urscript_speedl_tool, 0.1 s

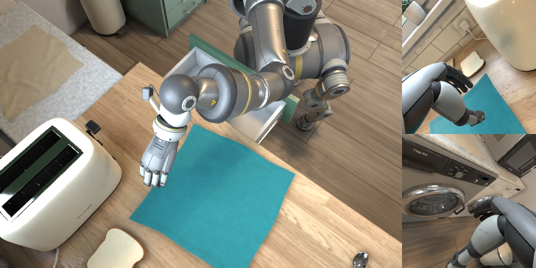R -158 786 932, 0 100 0, -100 0 -9, 81, tips 13 -10 103, 18 89 104, 3 89 105, -11 90 102, -24 88 86. L -119 661 237, 0 100 -1, 52 1 86, 43, tips 13 -12 104, 18 -67 105, 4 -67 105, -10 -67 102, -23 -69 92. Camera 1696, -3 90 43, 100 4 0

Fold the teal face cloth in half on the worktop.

speedl(in_tool([0.000, 0.000, 0.000, 0.00, 0.00, 0.00]), a=5) # right
rq_move(0) # right
set_thumb([0.000, 0.000, 0.000]) # right
set_index([0.000, 0.000, 0.000]) # right
set_middle([0.000, 0.000, 0.000]) # right
set_ring([0.000, 0.000, 0.000]) # right
set_little([0.000, 0.000, 0.000]) # right
speedl(in_tool([0.019, -0.107, 0.071, 0.00, 0.00, 0.00]), a=5) # left
rq_move(128) # left
set_thumb([0.001, -0.027, 0.000]) # left
set_index([0.000, 0.014, 0.000]) # left
set_middle([0.000, 0.000, 0.000]) # left
set_ring([0.000, 0.000, 0.000]) # left
set_little([0.008, 0.011, 0.000]) # left
